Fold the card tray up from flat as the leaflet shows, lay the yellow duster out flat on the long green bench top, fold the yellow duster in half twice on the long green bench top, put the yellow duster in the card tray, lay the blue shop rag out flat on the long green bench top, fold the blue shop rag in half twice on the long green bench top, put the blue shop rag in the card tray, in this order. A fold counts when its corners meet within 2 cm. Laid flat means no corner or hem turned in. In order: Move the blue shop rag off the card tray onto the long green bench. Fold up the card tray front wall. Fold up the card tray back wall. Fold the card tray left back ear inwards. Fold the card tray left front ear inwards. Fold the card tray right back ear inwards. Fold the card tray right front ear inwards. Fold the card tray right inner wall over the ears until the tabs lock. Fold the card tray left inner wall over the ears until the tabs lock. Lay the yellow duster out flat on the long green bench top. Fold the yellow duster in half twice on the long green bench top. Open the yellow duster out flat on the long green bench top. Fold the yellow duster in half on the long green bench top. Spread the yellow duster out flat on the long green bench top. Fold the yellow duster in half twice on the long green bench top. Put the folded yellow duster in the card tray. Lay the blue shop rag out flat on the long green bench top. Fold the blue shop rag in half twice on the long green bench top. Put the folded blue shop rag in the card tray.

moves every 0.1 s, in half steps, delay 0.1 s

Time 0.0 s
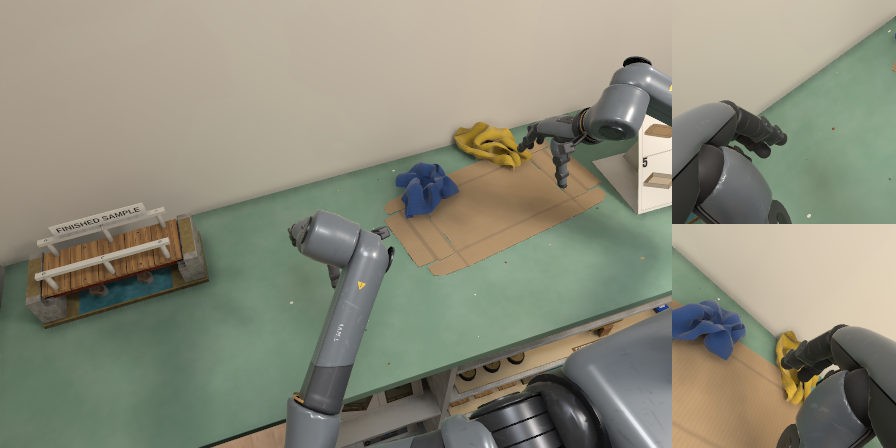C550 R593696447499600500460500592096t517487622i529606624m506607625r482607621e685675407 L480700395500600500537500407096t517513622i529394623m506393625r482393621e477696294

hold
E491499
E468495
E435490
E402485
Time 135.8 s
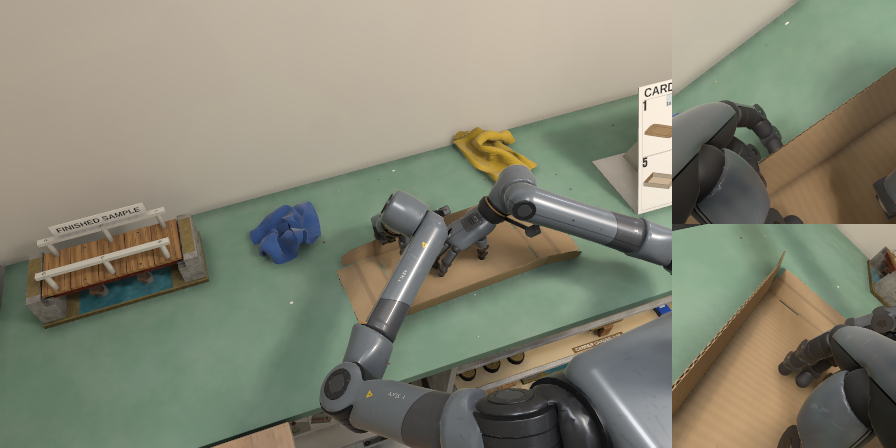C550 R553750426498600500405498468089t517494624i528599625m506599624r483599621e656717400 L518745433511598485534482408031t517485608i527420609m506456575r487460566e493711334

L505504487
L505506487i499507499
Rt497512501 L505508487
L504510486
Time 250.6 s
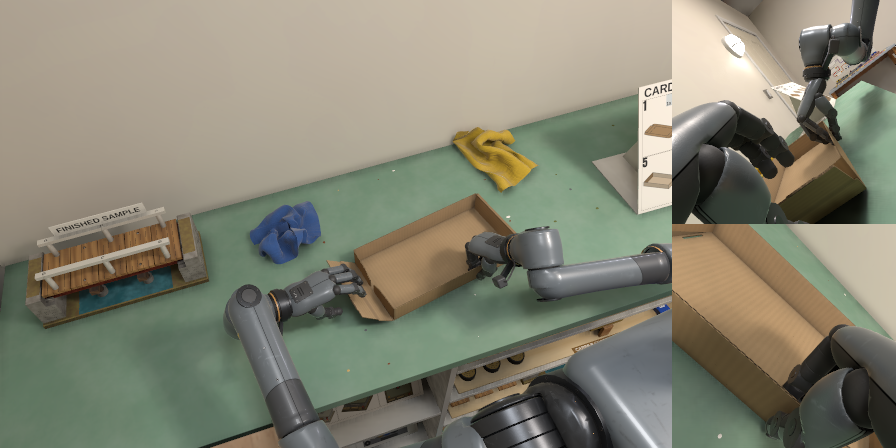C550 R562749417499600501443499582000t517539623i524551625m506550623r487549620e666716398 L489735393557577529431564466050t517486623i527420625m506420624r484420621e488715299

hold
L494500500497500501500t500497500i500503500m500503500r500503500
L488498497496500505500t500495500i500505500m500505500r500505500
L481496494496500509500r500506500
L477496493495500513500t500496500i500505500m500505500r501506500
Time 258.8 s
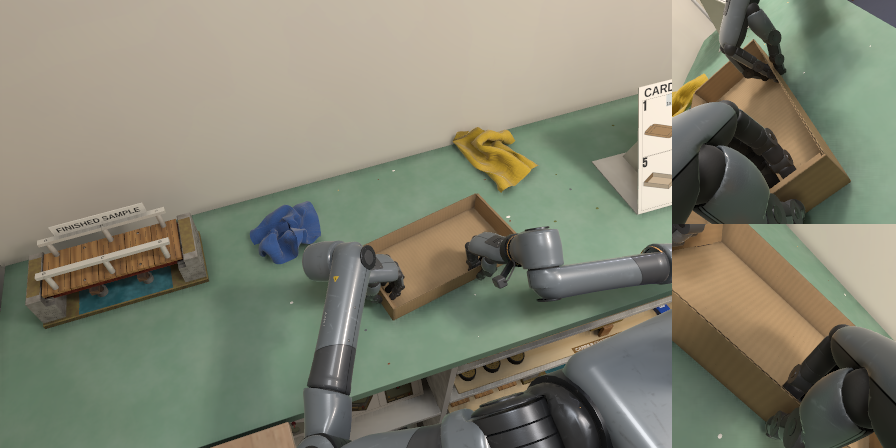C550 R562749417499600501443499582000t517539623i524551625m506550623r487549620e666716398 L509746403505600503410506456013t517468622i525439624m506438624r486440621e483709306

Lt501497500i500502500m500501500r500502499
L497506503t502485496i499508498m500503499r500503499
L495508502t502484494m500504498
L495508502501500498500t502483494i499510497m500505498
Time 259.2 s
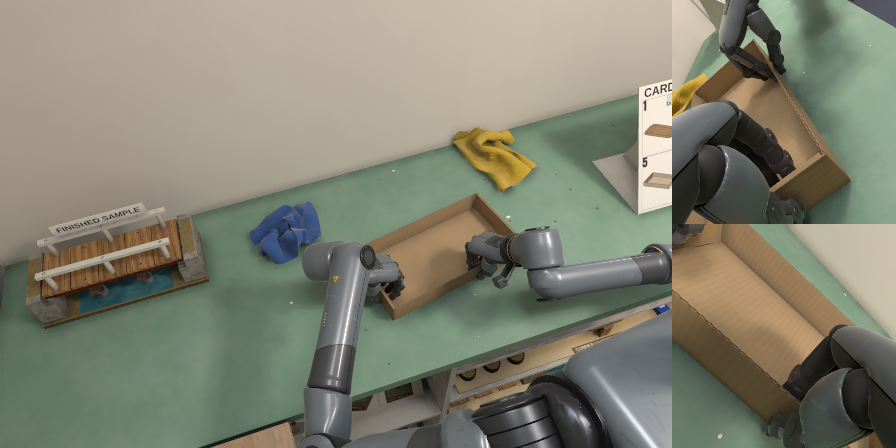C550 R562749417499600501443499582000t517539623i524552625m506551623r487549620e666716398 L508746403505600503410506456011t517467623i525440624m506439624r486441620e483709306

L495510502t502483495r500503499
R502524501 L495510502t502483494i499511496
L493512501499500497500t502482494i499512496m500505498r500504499
Lt502481493m500506498
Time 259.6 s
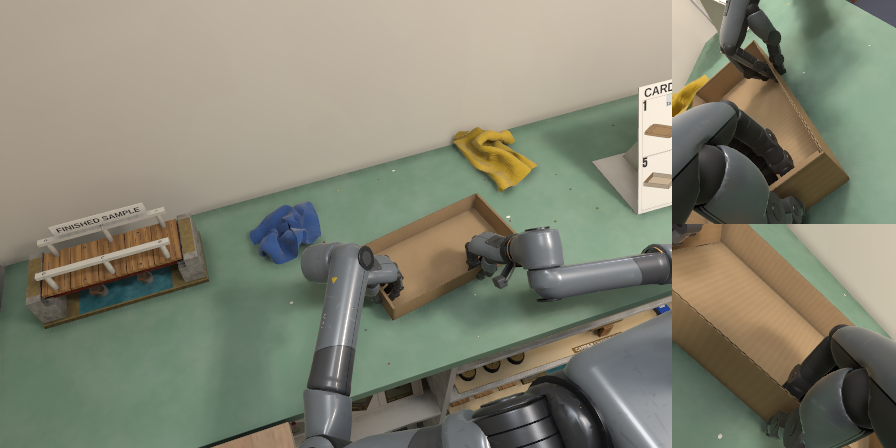C550 R562749417498600501443499582000t517539623i524552625m506551623r487549620e666716398 L508746403506600504410507456010t517466623i525440624m506439624r486441620e483709306

Lt502480493i499513495
Lt503479492
hold
Lt503480493
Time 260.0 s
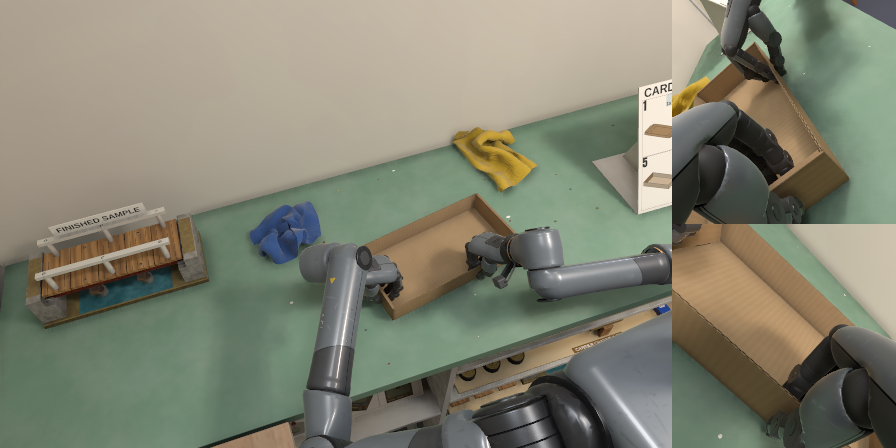C550 R562749417498600501443498582000t517539623i524552625m506551623r487549620e666716398 L508746403507600504410508456009t517466622i525440624m506440624r486441621e483709306

Lt502482493i499512496
Lt502482494m500505498
Lt502483494i499511496
Lt503477491i499514495m500506498r500505498
L493514501501500498500t504473488i499517493m500508497
L491514501502500494500t504471488i499518493m500509497
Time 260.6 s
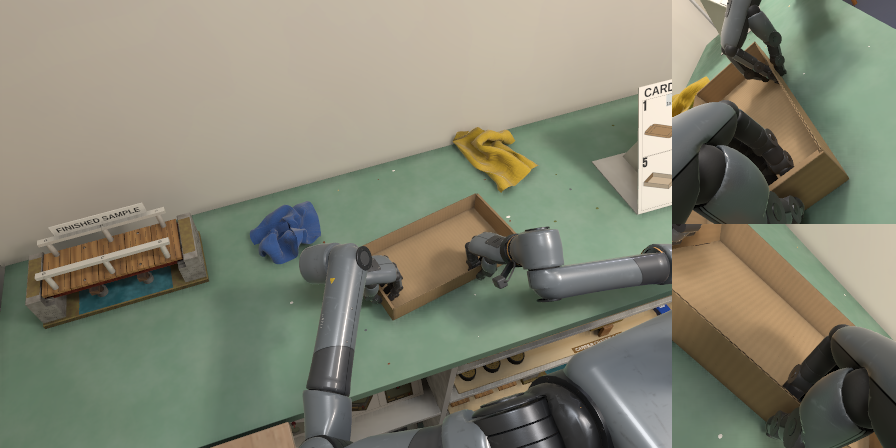C550 R562749417498600501443499582000t517539623i524552625m506551623r487549620e666716398 L508746402507600504410508456009t517466622i525440624m506440624r486441620e483709306

L491514501501498492500t504471487i498519492
L491514501501498492500t504471487m500509496
L489514500502500494500t504470486i498520492m500510496r500506498
L489514500502500494500
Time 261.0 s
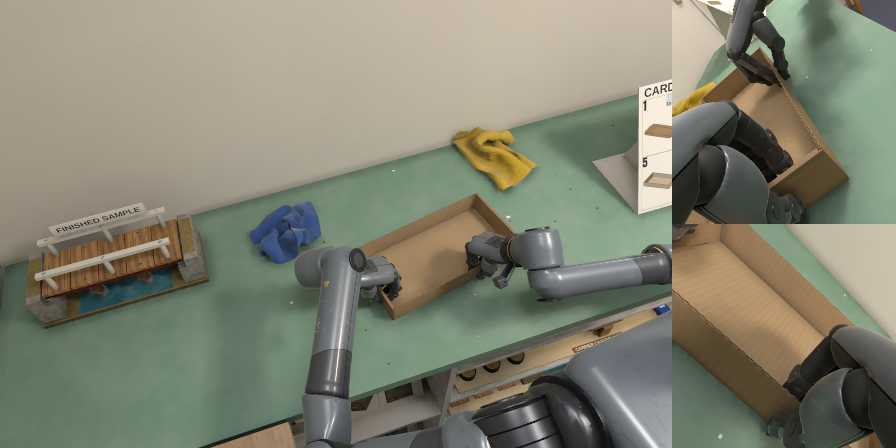C550 R562749417498600501443498582000t517539623i524552625m506551623r487549620e666716398 L508746402512599506411513457008t517464622i525440624m506440624r486441620e484710304

Lt505469485i498522490m500511495
hold
hold
L494512500498498499500
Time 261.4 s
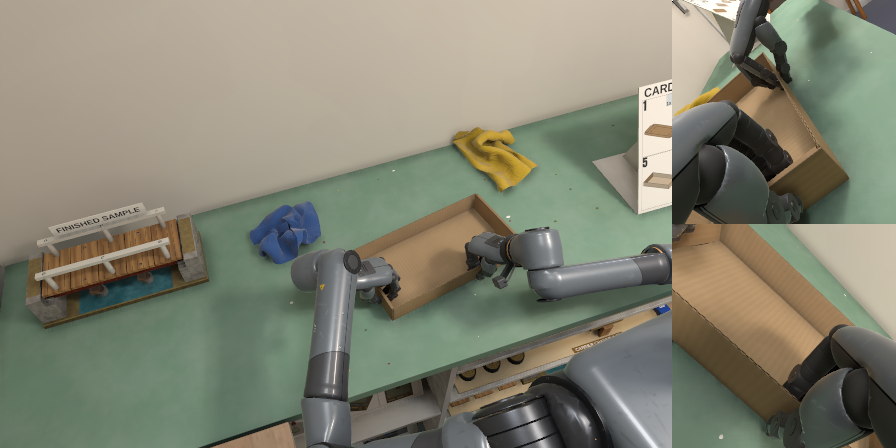C550 R562749417498600501442498582000t517540623i524552625m506551623r487549620e665716398 L507746402514599508411517457008t517464622i525440624m506440624r486440621e484711304

L496510500499498497500
L496508500500500496500
L496506500500500494500
L495504502
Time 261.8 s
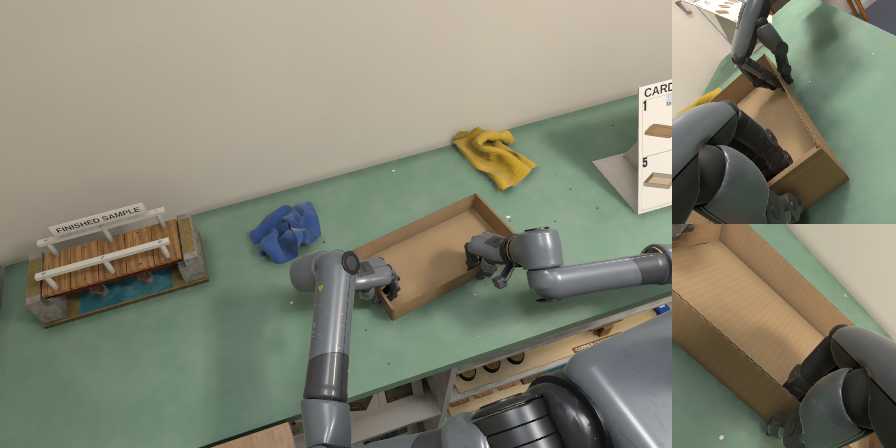C550 R562749417498600501442499582000t517539623i524552625m506551623r487549620e665716398 L507746402516598509411518457007t517464622i525440624m506440624r486440621e484711303

L497502503502498496500
L497500503502498494500i498522490m500512495r501508497
L498498504
Lt505470485i498519492
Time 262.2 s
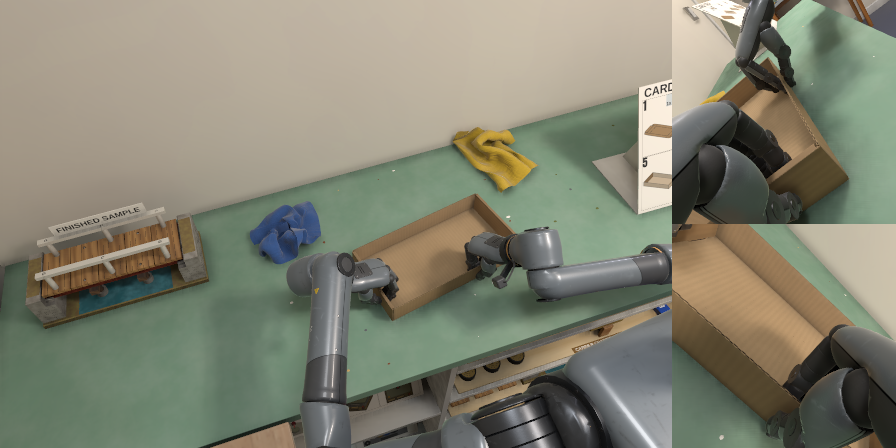C550 R562749417499600501442499582000t517539623i524552625m506551623r487549620e665716398 L507747402519598510412522457001t517461621i524444623m506444623r487443620e485712302

L500496504501500498500
hold
hold
L500500504
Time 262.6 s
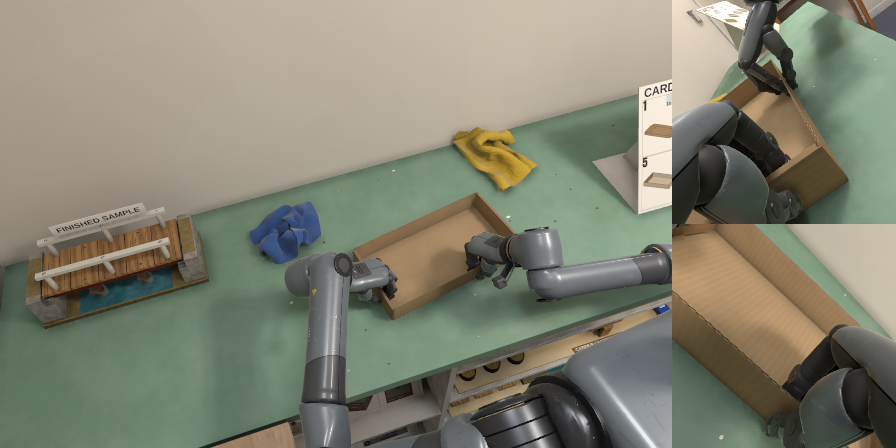C550 R562749417499600501443499582000t517539623i524552625m506551623r487549620e666716398 L507746402521597510413523457001t516462622i524445624m506444623r487444620e485712302

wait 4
Lt503484494i499510496m500504498r500503499
Lt500499500i500501500m500501500r500501500
Lt500501500i500499500m500499500r500499500
Lt500501500i500498500m500498500r500498500
hold
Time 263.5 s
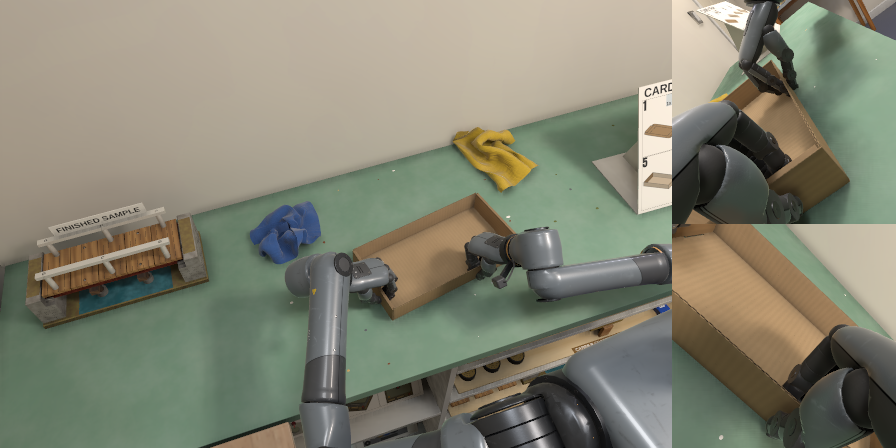C550 R562749417499600501443499582000t517539623i524552625m506551623r487549620e666716398 L507746402521597510413523457005t516465623i524444624m506443623r486443620e485712302

hold
Lt500498499m500501500
Lm500501500r500501500
hold
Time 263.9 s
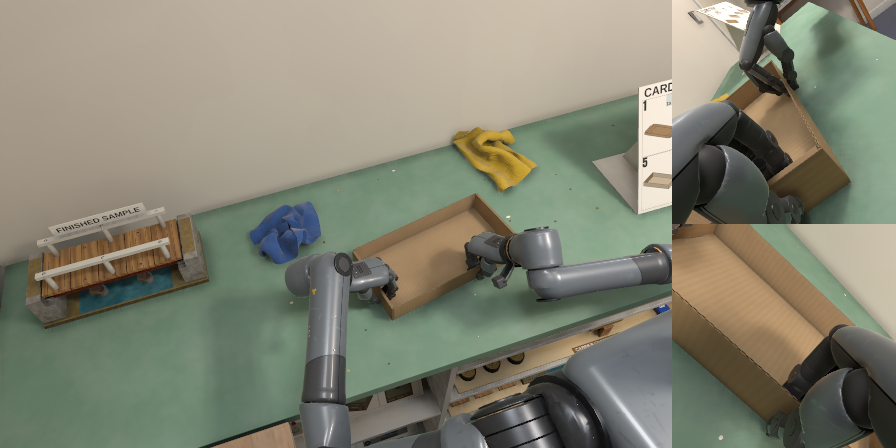C550 R562749417499600501443499582000t517539623i524552625m506551623r487549620e666716398 L507746402521597511413523457006t516465622i524443624m506442623r486441620e485712302

Lt500497499
hold
L501504503498500504500
L501506503495500507500t500497499
L500510504494500510500
L502512505493500512500t501497499
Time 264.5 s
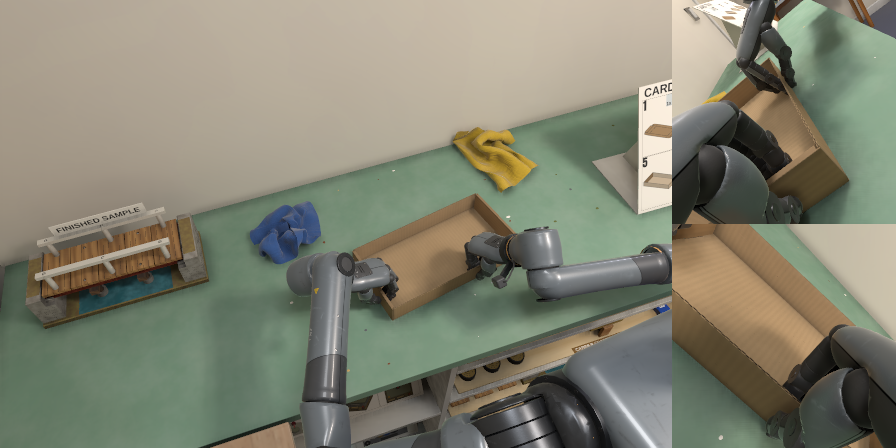C550 R562749417499600501443499582000t517539623i524552625m506551623r487549620e666716398 L507746402518598509412520457005t516464622i524442624m506443623r486442620e484712303

L502512505495500513500t501497499
L501512503495500513500
L501510503494500508500t501497499
Lt501497498m500500499
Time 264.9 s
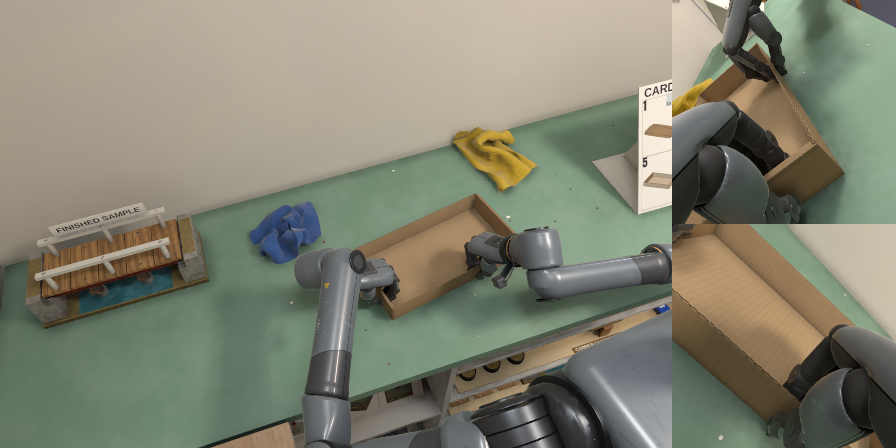C550 R562749417499600501443499582000t517539623i524552625m506551623r487549620e665716398 L507748402509599505411510456004t516463621i524442624m506443623r486442620e484710304

hold
Lt501503501i500499500m500498501r500499501
Lt501500501i500502499m500500501r500504501
Lt501493499i499506498m500502500
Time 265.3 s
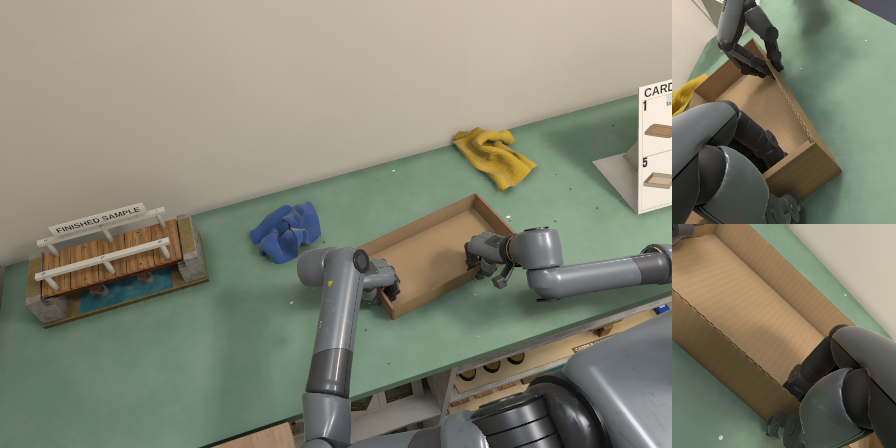C550 R562749417499600501443499582000t517539623i524552625m506551623r487549620e665716398 L507749402507600504411508456005t517464621i525442624m506442623r486442620e483710305

Lt502482494i499511496m500505498
Lt504472487i499516493m500508496r500506498
Lt505470485i499517492m500508496r501507497
L500502504t505469484i499518491m500509496r501508497
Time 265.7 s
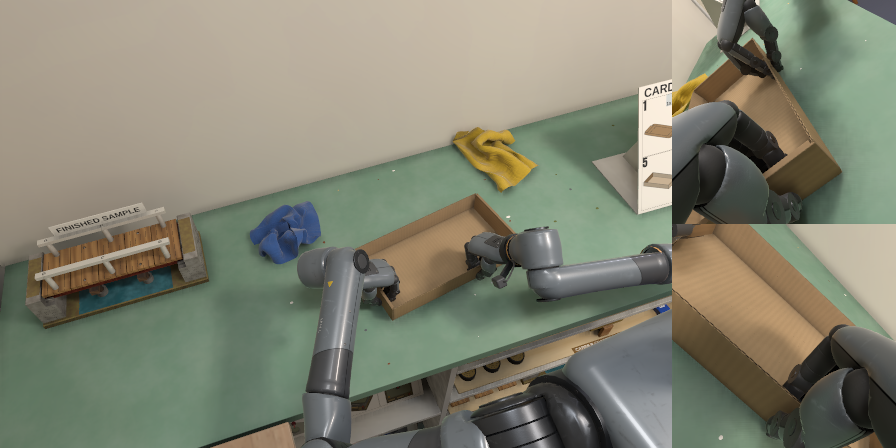C550 R562749417499600501443499582000t517539623i524552625m506551623r487549620e666716398 L507749402507600504411508456001t517462621i524445623m506444623r487444622e483710305

hold
Li498519491
hold
Li499518492
hold
L498504504499500502500
L500508504498500506500
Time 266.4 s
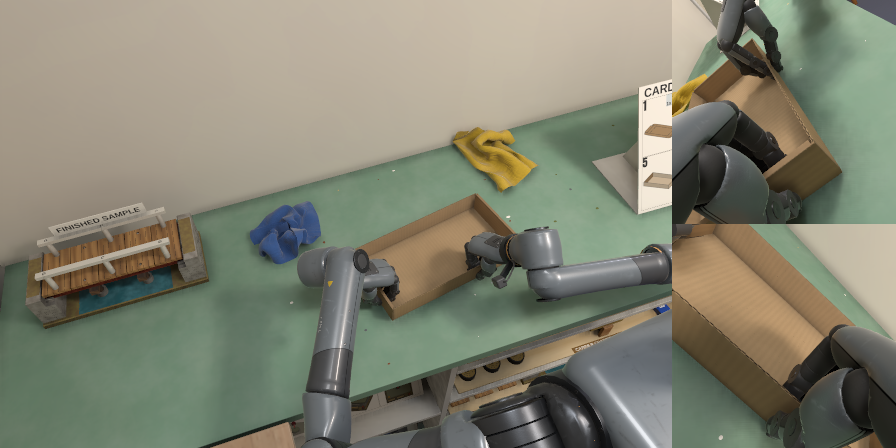C550 R562749417499600501443499582000t517539623i524552625m506551623r487549620e666716398 L507749402507600504410508456000t517462621i524445623m506445623r487445622e483710305

L500514504494500508500
L500516504494498510500
L500518504494498510500
L500518504494500510500
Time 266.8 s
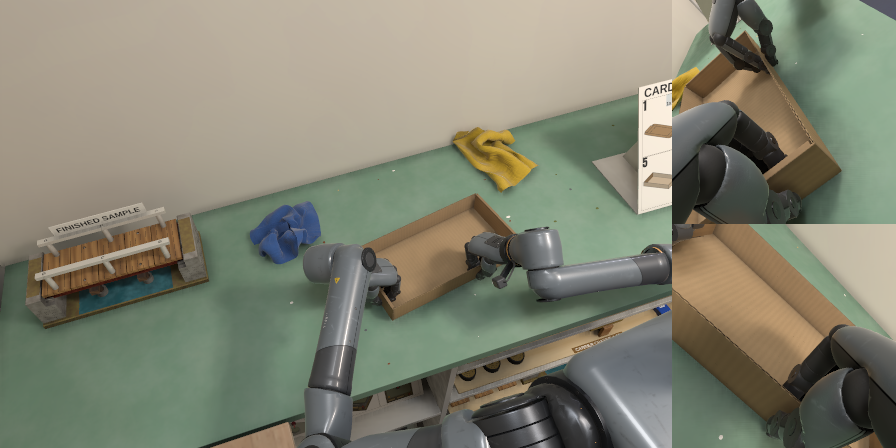C550 R562749417498600501443498582000t517540623i524552625m506551623r487549620e665716398 L507749402501600501410501456000t517462621i524445623m506445623r487445621e483709306

L500520504494500510500
L500520504492498510500
R504526502 L500520504492498510500
hold
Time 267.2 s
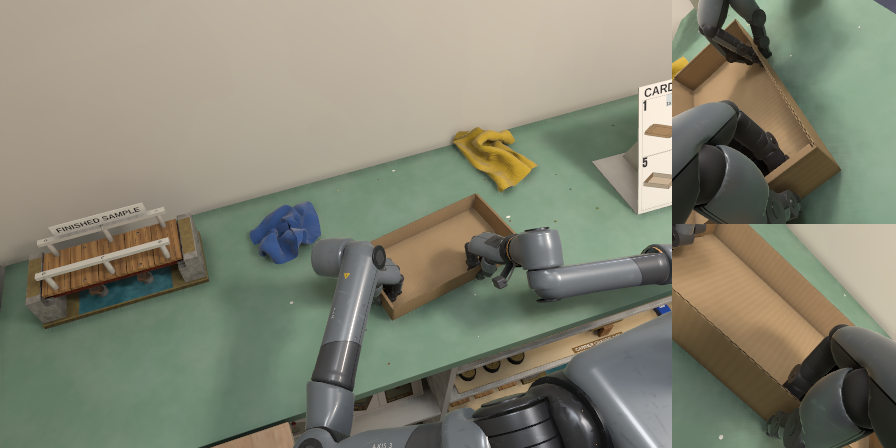C550 R562749417498600501443498582000t517540623i524552625m506551623r487549620e665716398 L507749402494600497410493456000t517462622i524446623m506445622r487446621e482708308

hold
R504522502t504529486i498480491m500495497r500497499 L497516503
R504518502t501510497i499493498m500498499r500499500 L497512503
R504514502t500499500i500501500m500501500r500501500 L497508501
